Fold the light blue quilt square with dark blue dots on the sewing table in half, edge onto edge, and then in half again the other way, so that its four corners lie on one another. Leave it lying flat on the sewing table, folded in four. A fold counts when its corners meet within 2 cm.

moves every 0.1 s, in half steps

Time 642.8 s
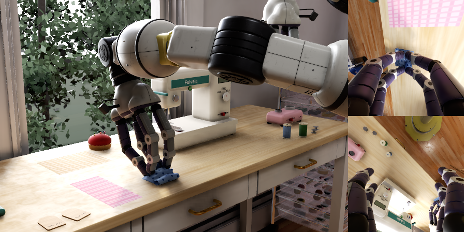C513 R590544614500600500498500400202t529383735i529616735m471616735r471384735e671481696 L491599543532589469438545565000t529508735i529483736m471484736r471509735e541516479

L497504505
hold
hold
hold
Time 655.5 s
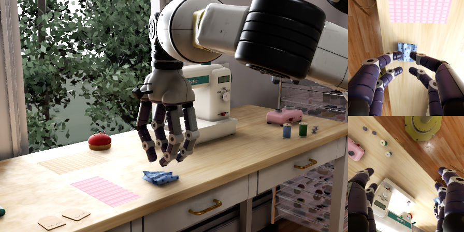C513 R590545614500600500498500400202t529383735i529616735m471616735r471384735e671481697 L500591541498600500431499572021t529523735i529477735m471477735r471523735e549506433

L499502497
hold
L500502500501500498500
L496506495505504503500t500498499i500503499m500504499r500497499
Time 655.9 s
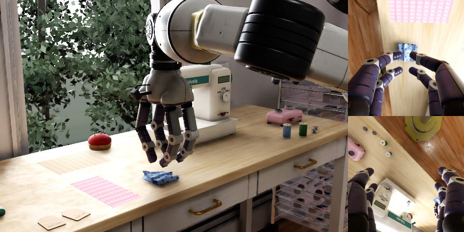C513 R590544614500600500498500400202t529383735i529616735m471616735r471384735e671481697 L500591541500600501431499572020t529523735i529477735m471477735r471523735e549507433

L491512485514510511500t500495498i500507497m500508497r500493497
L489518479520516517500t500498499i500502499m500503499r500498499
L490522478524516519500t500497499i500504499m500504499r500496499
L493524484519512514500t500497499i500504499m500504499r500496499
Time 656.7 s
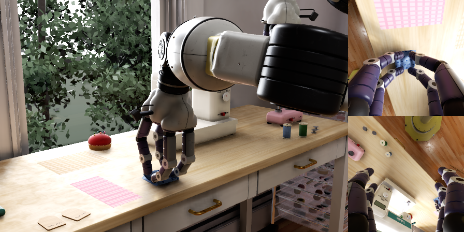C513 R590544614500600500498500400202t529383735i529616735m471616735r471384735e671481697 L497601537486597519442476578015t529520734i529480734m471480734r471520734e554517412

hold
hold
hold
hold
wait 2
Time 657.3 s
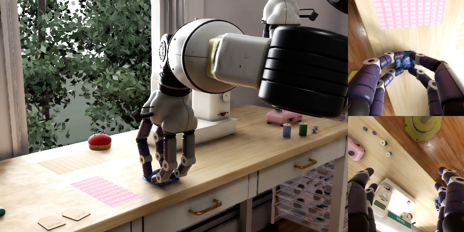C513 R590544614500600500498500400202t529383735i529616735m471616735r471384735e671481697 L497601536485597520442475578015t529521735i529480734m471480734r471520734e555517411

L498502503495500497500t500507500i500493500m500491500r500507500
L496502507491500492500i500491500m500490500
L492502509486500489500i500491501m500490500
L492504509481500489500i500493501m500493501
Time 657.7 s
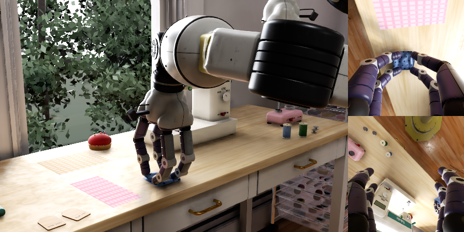C513 R590544614500600500498500400202t529383735i529616735m471616735r471384735e671481697 L496601537492599512441485579030t529527735i529472734m471471734r471527734e552515418

L494506510480500487500
L495508509481500489500m500498501
L497508505486500492500t500499500i500498500m500498500r500499500
L499506502491500495500t500496499i500504499m500504499r500495499
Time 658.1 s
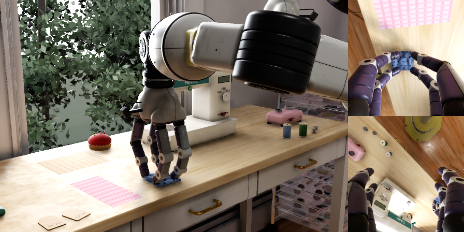C513 R590544614500600500498500400202t529383735i529616735m471616735r471384735e671481697 L495602538500600501440499580031t529527735i529471734m471469734r471527734e547513431

L500506500t500494498i500508498m500508498r500492498
L500502500499500502500i500508498m500508498r500493498
L500494500i500504499
L500482500i500500501m500501500r500500501
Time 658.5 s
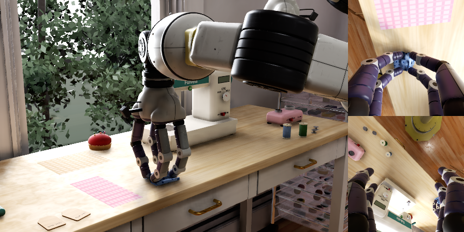C513 R590544614500600500498500400202t529383735i529616735m471616735r471384735e671481697 L495602538500600500440500580018t529522733i529478732m471477732r471519732e547512433

L500466500t500501501i500498501m500498501r500502501e505480503
L500460500i500498501
L500472500m500498501r500502500
Lt500505501i500496501m500497501r500507501
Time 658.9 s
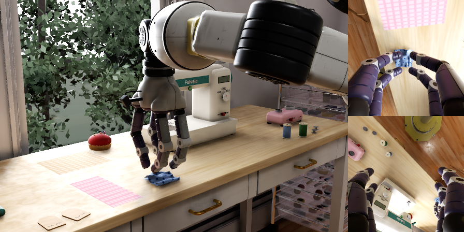C513 R590544614500600500498500400202t529383735i529616735m471616735r471384735e671481697 L495595538500600500440500580022t529523734i529476733m471475733r471522733e548509432

Lm500498501r500506501
Li500497501
Lt500495501i500503501m500503501r500496501
L506504490t500495500m500504500r500496500
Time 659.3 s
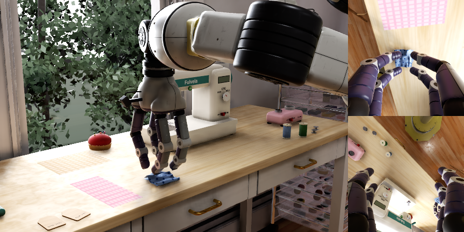C513 R590544614500600500498500400202t529383735i529616735m471616735r471384735e671481697 L496596538500600500440500580024t529524735i529474735m471475735r471525735e548509433

L511510481t500494500i500505500m500505500r500495500
L511514481t500496500i500505500m500505500r500496500
L509516489t500497499i500503499m500503499r500496499
L503518495t500494498i500508498m500507498r500492498
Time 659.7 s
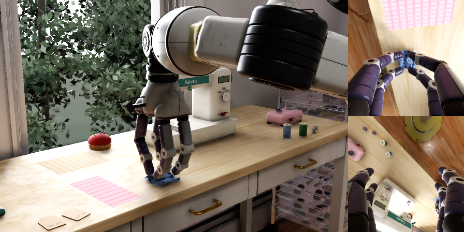C513 R590544614500600500498500400202t529383735i529616735m471616735r471384735e671481697 L498599535500600500440500580013t529519734i529480734m471480734r471519734e549511428

L501520498t501500500i500501500m500501500r500499500
L500520500t500502501i500500501
L500518500
hold
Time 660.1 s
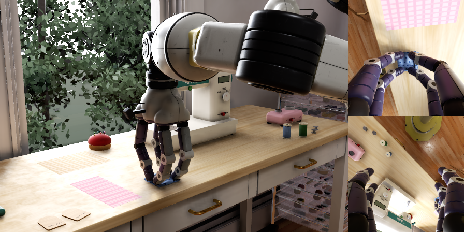C513 R590544614500600500498500400202t529383735i529616735m471616735r471384735e671481697 L498602535500600500440500580012t529519734i529481734m471481734r471518734e548512428

hold
L500498500
L500488500i500499500
L500472500
L502462501
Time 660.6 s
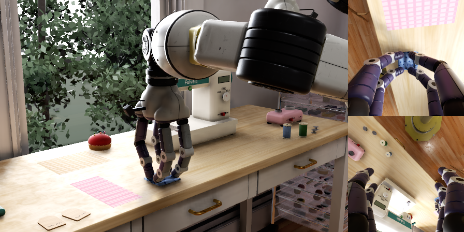C513 R590544614500600500498500400202t529383735i529616735m471616735r471384735e671481697 L498599535500600500440500580013t529519735i529481734m471481734r471519734e549512428

L502474501
hold
L498502499
hold
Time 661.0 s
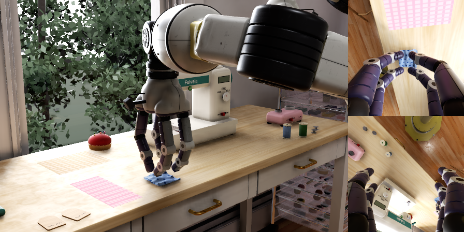C513 R590545614500600500498500400202t529383735i529616735m471616735r471384735e671481697 L498596535500600500440500580013t529519735i529481734m471481734r471519734e549511428

L500496500t500506500i500494500m500494500r500507500
L505478503t500518500i500482500m500482500r500518500e504482505
L509456508t500528500i500472500m500471500r500529500
L514432511t500533500i500465500m500465500r500535500
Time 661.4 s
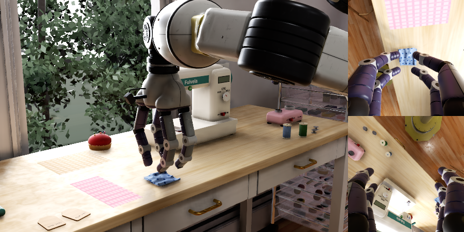C513 R590544614500600500498500400202t529383735i529616735m471616735r471384735e671481697 L499591536500600500440500580049t529538735i529464735m471464734r471536734e550508429

L516420512t500535500i500464500m500463500r500537500
L516416512i500475500m500475500r500525500
L519416514e510462518
L516428512e510464518
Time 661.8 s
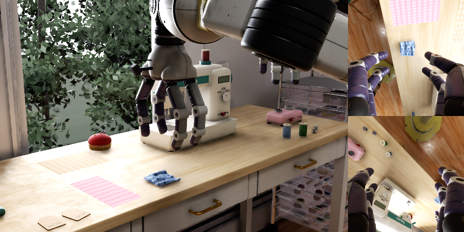C513 R590544614500600500498500400202t529383735i529616735m471616735r471384735e671481697 L503573538499600501440499580119t529572735i529429735m471428735r471572735e552501431

L512446507
L505474503
L502494501
hold
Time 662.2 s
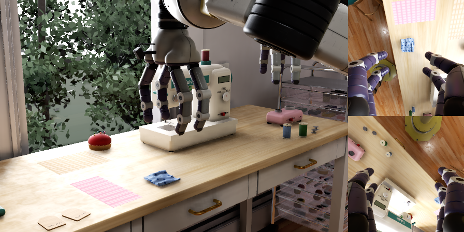C513 R590544614500600500498500400202t529383735i529616735m471616735r471384735e671481697 L504566539500600500440500580120t529573735i529428735m471427734r471573735e553497432

hold
hold
hold
hold
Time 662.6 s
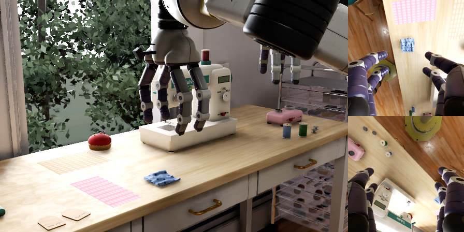C513 R590544614500600500498500400202t529383735i529616735m471616735r471384735e671481697 L504566539500600500440500580120t529573735i529428735m471427734r471573735e553497433

hold
hold
hold
hold
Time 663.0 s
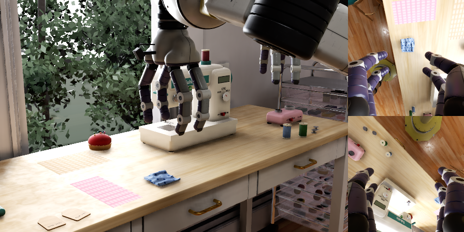C513 R590544614500600500498500400202t529383735i529616735m471616735r471384735e671481697 L504566539500600500440500580120t529573735i529428735m471427734r471573735e553497433

done
